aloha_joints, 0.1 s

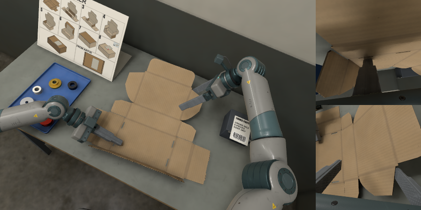R joints 78 38 -67 56 -75 92 -46, 737 -290 122, -7 54 -84, 88 -37 -31, 128. L joints 47 33 -64 104 -84 50 -49, 522 -55 19, -9 -86 -50, 99 -11 0, 0. Torso joints 658. Camera 266 -156 806, 51 -2 -86, 20 -97 14
[0.824, 0.573, -1.125, 1.812, -1.458, 0.878, -0.847, 0.00, 1.353, 0.668, -1.162, 0.974, -1.301, 1.604, -0.795, 1.00, 0.658]

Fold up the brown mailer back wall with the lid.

[0.827, 0.567, -1.150, 1.800, -1.491, 0.890, -0.826, 0.00, 1.374, 0.663, -1.169, 0.971, -1.292, 1.651, -0.780, 1.00, 0.657]
